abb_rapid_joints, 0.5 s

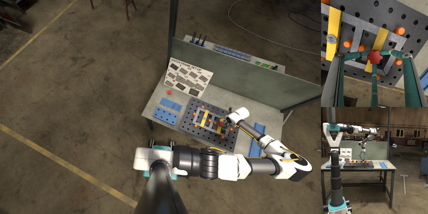R joints 11 90 -47 117 71 -59 151, 352 -515 926, 0 0 -100, -47 -88 0, 38, tips 0 -25 198, 23 13 199, -22 13 199. Torso joints 544. Base. Camera 27 -7 2043, 36 4 -93, 11 -99 -1
MoveAbsJ [11.2,89.6,-47.0,116.9,71.3,-59.0,150.6], vmax, fine, tool0;
g_MoveTo 38.5;
Set_thumb [0.0,-25.2,198.1];
Set_index [22.7,12.8,198.6];
Set_middle [-22.1,13.0,198.5];
Set_torso [544.5];
Set_base [0.0,0.0,0.0];

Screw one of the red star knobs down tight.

MoveAbsJ [11.2,89.6,-47.0,116.8,71.4,-59.0,152.4], vmax, fine, tool0;
g_MoveTo 43.9;
Set_thumb [0.0,-29.0,198.3];
Set_index [25.4,14.5,198.3];
Set_middle [-24.4,14.8,198.3];
Set_base [0.0,0.2,0.0];
